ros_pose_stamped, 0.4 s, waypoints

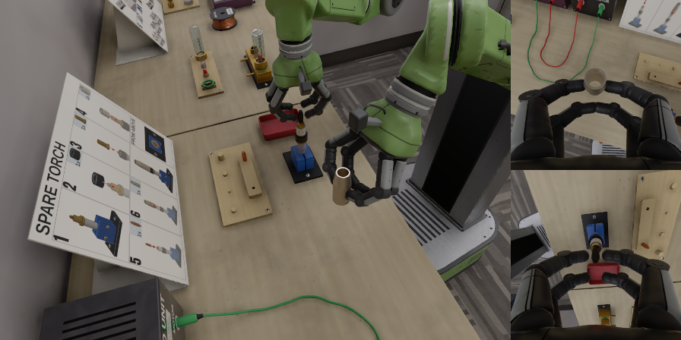R 529 -41 146, -1 0 -100, 95 -33 -1, 16, tips 19 -16 130, 18 16 131, -18 16 131, -18 -16 131. L 596 205 195, 56 1 -83, 2 -100 -1, 20, tips 18 17 131, 18 -20 131, -18 -5 131, -18 5 131. Base. Camera 828 455 640, -22 -62 -75, -88 46 -12
right_pose: {position: {x: 0.5288, y: -0.0405, z: 0.1458}, orientation: {x: -0.814, y: -0.580, z: 0.001, w: 0.004}}
right_gripper: {position: 0.0163}
right_thumb: {thumb_x: 0.0185, thumb_y: -0.0161, thumb_z: 0.1304}
right_index: {index_x: 0.0184, index_y: 0.0162, index_z: 0.1308}
right_middle: {middle_x: -0.0184, middle_y: 0.0158, middle_z: 0.1305}
right_ring: {ring_x: -0.0184, ring_y: -0.0164, ring_z: 0.1308}
left_pose: {position: {x: 0.5960, y: 0.2046, z: 0.1948}, orientation: {x: -0.957, y: -0.008, z: -0.291, w: 0.005}}
left_gripper: {position: 0.0204}
left_thumb: {thumb_x: 0.0180, thumb_y: 0.0165, thumb_z: 0.1307}
left_index: {index_x: 0.0184, index_y: -0.0199, index_z: 0.1309}
left_middle: {middle_x: -0.0184, middle_y: -0.0050, middle_z: 0.1308}
left_ring: {ring_x: -0.0184, ring_y: 0.0053, ring_z: 0.1311}
base: {forward: 0.0000, left: 0.0000, turn_left: 0.000}

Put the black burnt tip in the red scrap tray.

right_pose: {position: {x: 0.5296, y: -0.0405, z: 0.1456}, orientation: {x: -0.813, y: -0.582, z: 0.001, w: 0.004}}
right_gripper: {position: 0.0076}
right_thumb: {thumb_x: 0.0185, thumb_y: -0.0111, thumb_z: 0.1304}
right_index: {index_x: 0.0184, index_y: 0.0112, index_z: 0.1308}
right_middle: {middle_x: -0.0184, middle_y: 0.0108, middle_z: 0.1305}
right_ring: {ring_x: -0.0184, ring_y: -0.0114, ring_z: 0.1309}
left_pose: {position: {x: 0.5956, y: 0.2050, z: 0.1949}, orientation: {x: -0.957, y: -0.003, z: -0.289, w: 0.005}}
left_gripper: {position: 0.0056}
left_thumb: {thumb_x: 0.0181, thumb_y: 0.0088, thumb_z: 0.1268}
left_index: {index_x: 0.0194, index_y: -0.0079, index_z: 0.1259}
left_middle: {middle_x: -0.0184, middle_y: 0.0069, middle_z: 0.1236}
left_ring: {ring_x: -0.0184, ring_y: -0.0067, ring_z: 0.1240}
base: {forward: -0.0004, left: 0.0000, turn_left: 0.000}
